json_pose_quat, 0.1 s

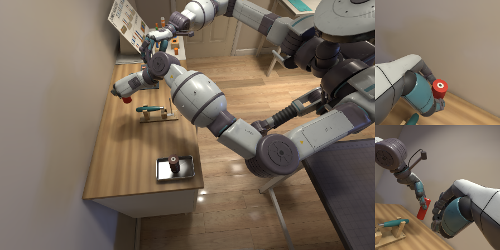R 825 -296 1071, 53 46 -72, 69 26 68, 15, tips 22 41 152, 33 75 153, 9 77 153. L 971 -174 1045, 33 -61 -72, -88 -47 -1, 17, tips 21 -33 153, 23 -83 154, 9 -56 79. Base. Camera 857 422 1556, -15 -55 -82, -96 29 -2
{"right": {"position": [0.825, -0.296, 1.071], "rotation": [0.112, 0.490, 0.786, 0.360], "gripper": 0.015, "thumb": [0.022, 0.041, 0.152], "index": [0.033, 0.075, 0.153], "middle": [0.009, 0.077, 0.153]}, "left": {"position": [0.971, -0.174, 1.045], "rotation": [0.190, 0.794, -0.480, 0.321], "gripper": 0.017, "thumb": [0.021, -0.033, 0.153], "index": [0.023, -0.083, 0.154], "middle": [0.009, -0.056, 0.079]}, "base": [0.000, 0.000, 0.000]}

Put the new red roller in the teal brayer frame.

{"right": {"position": [0.825, -0.297, 1.071], "gripper": 0.000, "thumb": [0.023, 0.061, 0.145], "index": [0.031, 0.065, 0.150], "middle": [0.009, 0.064, 0.148]}, "left": {"position": [0.938, -0.160, 1.075], "rotation": [0.190, 0.795, -0.480, 0.319], "gripper": 0.001, "thumb": [0.025, -0.058, 0.145], "index": [0.027, -0.058, 0.146], "middle": [0.009, -0.055, 0.079]}}
